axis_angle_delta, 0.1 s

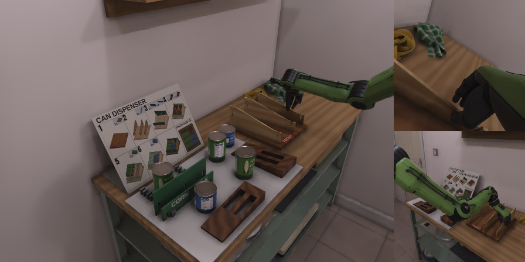R 443 -605 895, 7 -8 -99, -34 -94 5, 16, tips 15 31 124, 24 62 126, 6 62 125, -10 40 66. Base. Camera 356 743 1541, 34 -79 -52, -92 -38 -2

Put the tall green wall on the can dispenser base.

position: 0.1 0.0 2.1; rotation: 0.25 0.97 0.00 2.2; gripper: 1.6; thumb: 0.0 -0.1 0.0; index: 0.0 0.0 0.0; middle: 0.0 0.0 0.0; ring: 0.0 0.0 0.0
base: 0.0 0.0 0.0
